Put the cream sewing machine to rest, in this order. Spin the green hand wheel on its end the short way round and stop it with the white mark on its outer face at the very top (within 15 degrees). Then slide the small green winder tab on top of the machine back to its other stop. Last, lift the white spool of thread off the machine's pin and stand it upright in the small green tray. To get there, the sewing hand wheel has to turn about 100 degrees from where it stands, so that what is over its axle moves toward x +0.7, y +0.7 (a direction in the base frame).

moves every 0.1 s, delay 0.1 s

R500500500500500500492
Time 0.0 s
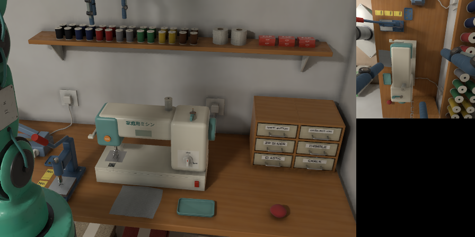C529 R434589588500600500441500580128e406498465

R507504495501502502500
R518512488502505506500
R529520481502509510500
R535525478503511512500
R537527477503511512500
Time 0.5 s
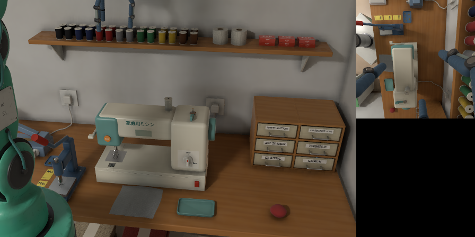C529 R444597581488599504450491586120e410497461

R538525476503511512500
R537526477503511512500
R537527478503511512500
R537526477503511512500
R536526478503511512500
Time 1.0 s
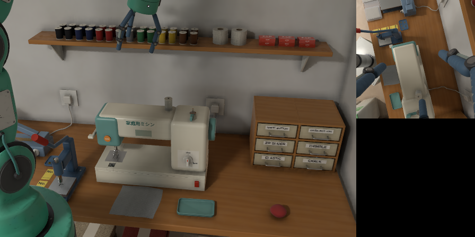C529 R464610569467593514472476593120e420499459

R536526477503512512500
R537525476503512512500
R538525476503511512500
R538524477503511512500
R537524476503511512500
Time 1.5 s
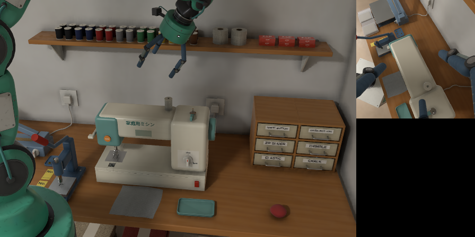C529 R483623557451583528499467594120e435505459

R537524477503511512500
R537524477503511512500
R538525478503511512500
R537526478502511512500
R537526478503512512500
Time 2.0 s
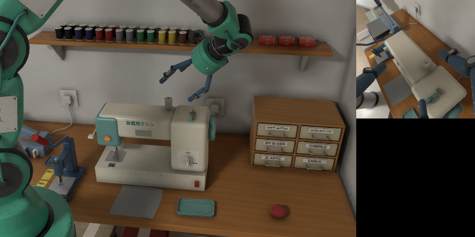C529 R503636545441568543525465590120e455514459

R537525478503512512500
R537526477503511512500
R537526478503511512500
R536524478503512512500
R536524477503512512500
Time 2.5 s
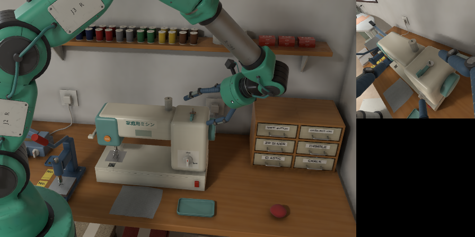C529 R522649533438552559550468580120e477528455

R536526478503512513500
R535527481504512513500
R534527486504512513500
R529526492504513513500
R524525499504513514500
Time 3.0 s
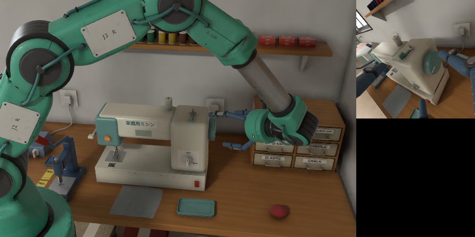C529 R540663524442533575572479566120e497546448

R516524507503513514500
R511525515503514514500
R503524523504514514500
R496523530504513514500
R492521534503512512500
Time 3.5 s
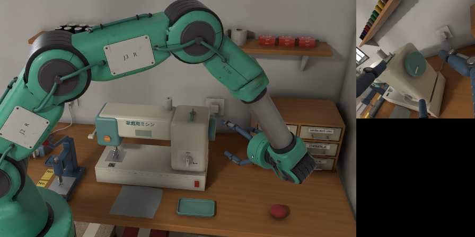C529 R545676533455514588589496546120e506561450

R490516534503511510500
R492510524502508507500
R496505512
hold
R499499501
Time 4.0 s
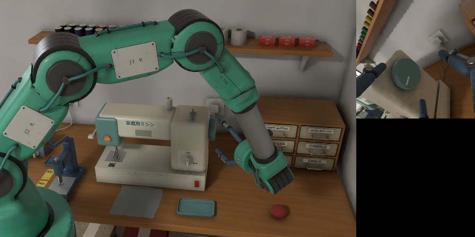C529 R542680542463507593593504537120e506566455

hold
hold
hold
R499499501
hold
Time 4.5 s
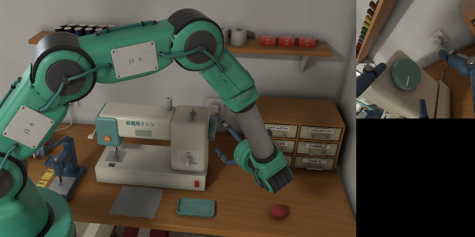C529 R542681543463508593593504536120e506565456

hold
hold
R496500508
R492501517
R490502524
R491502523
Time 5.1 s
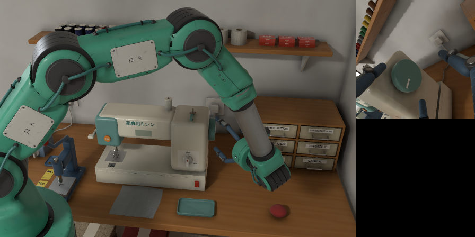C529 R540681547463508593593504537120e504566459

R492501519
R494501514
R497500508
R499500503
hold
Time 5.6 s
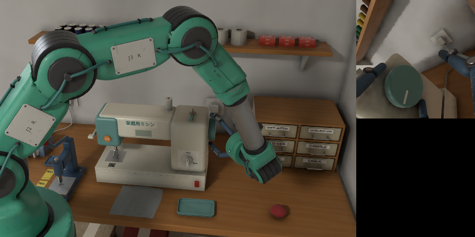C529 R537682555463508593593504537120e503566464

hold
hold
hold
hold
R501500499
hold
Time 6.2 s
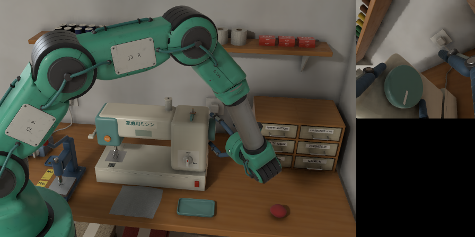C529 R537682555463508593593504537120e503566464

R500500500
hold
hold
R500499499500500500468
hold
R500499500499500500500
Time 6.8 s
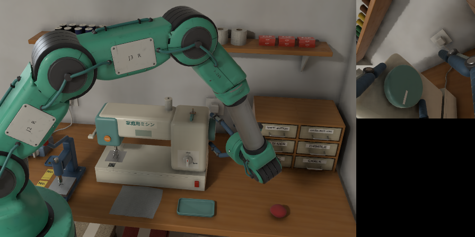C529 R537682555463508593593504537120e503566463

hold
R500500500498500500500
R500499499498500501500
R500499499496500501500
R500500499493500501500
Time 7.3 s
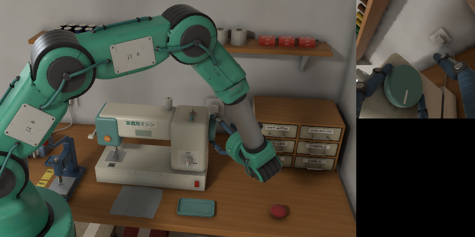C529 R537682555463510592593506536098e502564463

R500500499488500502500
R500501499484500503500
R500501499482500503500
R500501498481500503500
R500501498481500503500
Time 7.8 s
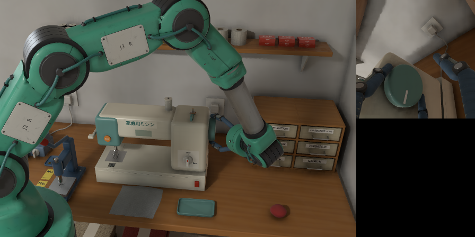C529 R537683554462532587593518533098e496552464

R500501498481500503500
R500501498481500503500
R500501497481500503500
R500501497481500503500
R500501497481500503500
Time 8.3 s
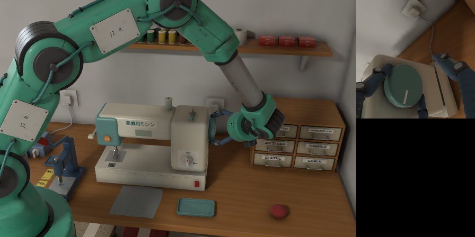C529 R537684554460558571591534524098e490543467

R500501496482500503500
R500501496482500503500
R500501496481500503500
R500501496481500503500
R499501495481500503500
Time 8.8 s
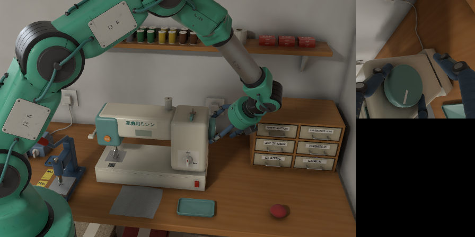C529 R537685553457577547589544510098e487540474

R499501495482500503500
R499501495482500503500
R499501495481500503500
R499500496481500503500
R499500496481500503500
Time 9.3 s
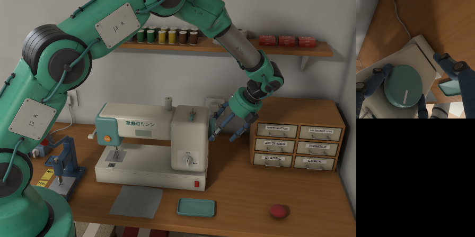C529 R536685551452586518586550493098e487545483

R499500496481500502500
R499500496481500502500
R499500496483500502500
R499500496486500502500
R499500497492500501500
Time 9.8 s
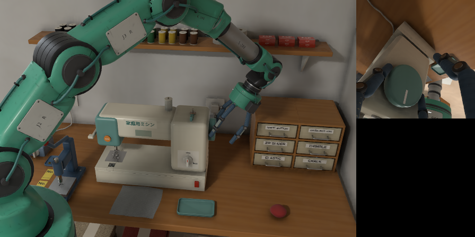C529 R536685550448585490584549476098e489554494

R499500497497500501500
hold
hold
hold
R500499499500500500500
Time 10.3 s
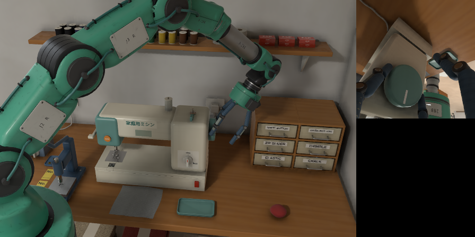C529 R536685550447584485584548474098e489555495

hold
hold
hold
R500500500
hold
hold
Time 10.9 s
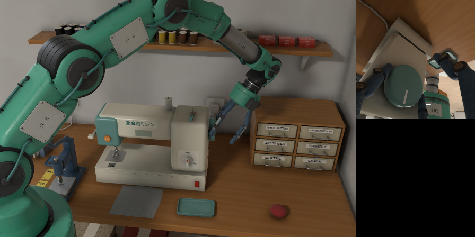C529 R536685550447584485584548474098e489556495

hold
R500500500500500500516
hold
hold
hold
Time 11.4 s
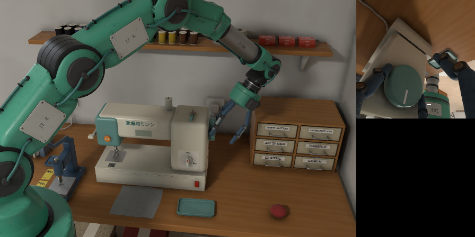C529 R536685550447584485584548473099e489556495

hold
R499499500
hold
R503493500502499497500
R507484501503499493500
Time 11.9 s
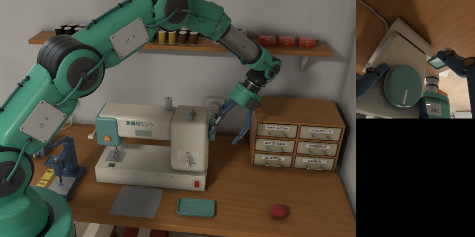C529 R537684550449584485584547474114e489555494

R507471502504498489500
R506463503505498485500
R503458503506498483500
R500456503506498482500
R491469504506497481500
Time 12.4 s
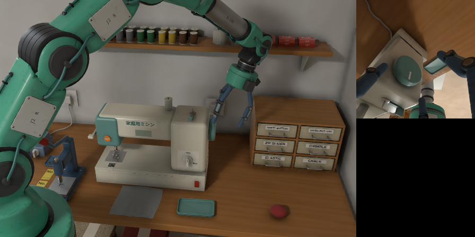C529 R539666551472596492595526480114e473533486

R480483505506497481500
R471495505505498483500
R470501506504499486500
R473504505502499491500
R479502503
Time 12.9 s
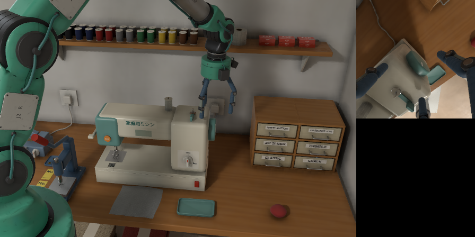C529 R526663554500600500599500485114e452517480

R486501502
R488500501
R489499501
R490499501
R493499501
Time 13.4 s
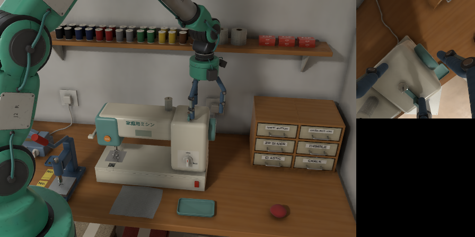C529 R520663555500600500599500485114e449515479

hold
hold
hold
R498487500500501501460
R497473500500501501460
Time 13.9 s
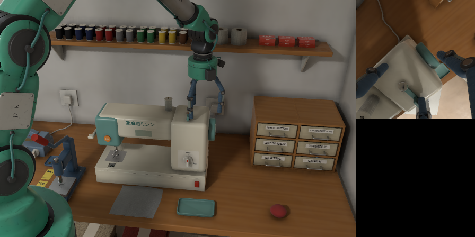C529 R520662555500600500599500487113e448514479

R489461503500502501460
R479459507500502501460
R466473509499501501460
R456485511499500500483
R451496513
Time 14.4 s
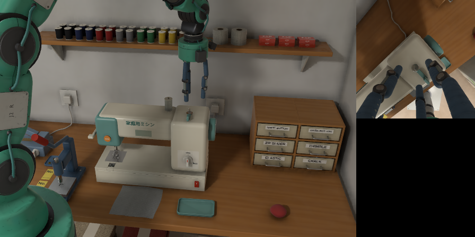C529 R507647558501600500599499485056e437507473

R452504513500500501500
R463517510
R475528507
R488530503
R496523501
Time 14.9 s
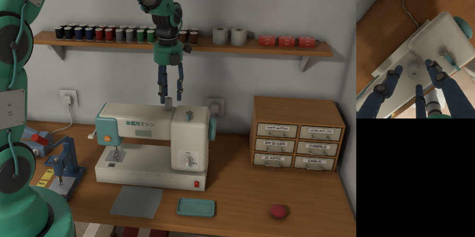C529 R490656563500600500599500485056e432508477

R499512500
R500504500
hold
hold
R500500500500500500461
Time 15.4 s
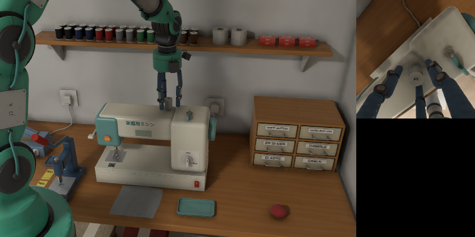C529 R490659563500600500599500485056e433509478

hold
hold
hold
hold
hold
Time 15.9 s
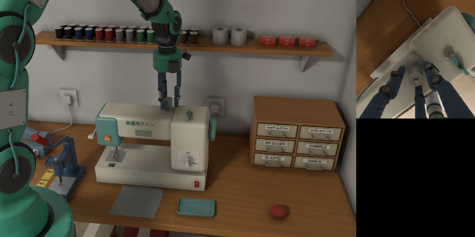C529 R490659563500600500599500485026e433509478

hold
hold
R499498500
R499489499
R499477499
R499466499
